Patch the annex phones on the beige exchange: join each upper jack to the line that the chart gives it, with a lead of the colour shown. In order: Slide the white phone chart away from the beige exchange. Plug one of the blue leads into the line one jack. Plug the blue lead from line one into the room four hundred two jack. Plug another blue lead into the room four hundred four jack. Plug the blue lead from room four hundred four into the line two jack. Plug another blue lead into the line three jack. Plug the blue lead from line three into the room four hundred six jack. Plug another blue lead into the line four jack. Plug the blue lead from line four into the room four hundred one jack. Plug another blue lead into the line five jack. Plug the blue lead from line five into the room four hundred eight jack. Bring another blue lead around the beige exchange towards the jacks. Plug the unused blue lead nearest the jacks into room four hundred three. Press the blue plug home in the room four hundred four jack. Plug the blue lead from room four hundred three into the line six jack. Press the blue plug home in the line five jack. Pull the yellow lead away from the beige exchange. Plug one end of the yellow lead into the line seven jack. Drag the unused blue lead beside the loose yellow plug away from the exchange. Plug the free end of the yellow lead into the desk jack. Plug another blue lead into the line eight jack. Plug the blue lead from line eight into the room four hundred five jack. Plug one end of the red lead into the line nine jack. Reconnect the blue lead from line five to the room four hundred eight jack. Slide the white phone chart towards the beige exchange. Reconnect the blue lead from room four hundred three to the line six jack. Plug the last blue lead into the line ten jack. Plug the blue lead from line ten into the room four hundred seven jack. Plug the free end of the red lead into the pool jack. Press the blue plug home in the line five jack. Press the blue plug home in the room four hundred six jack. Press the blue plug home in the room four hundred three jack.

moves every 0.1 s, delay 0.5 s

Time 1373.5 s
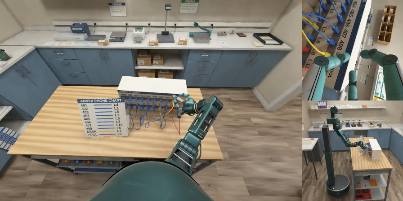C551 R539648373446532578515413546039t500484652i524514653m465520652e535633286 E500550

R464522490499507489500
R464522488500507489500
R465522487501506489500
R465521485502505489500
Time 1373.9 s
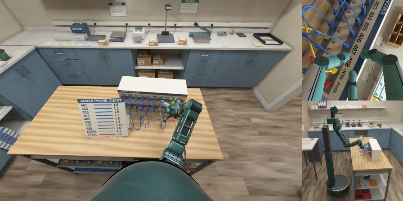C551 R524657371459544580503413549039t500484652i524514653m465520652e521642279 E500550

R467519486502504490500
R475514488502502492500
R484508492502501495500
R493504496
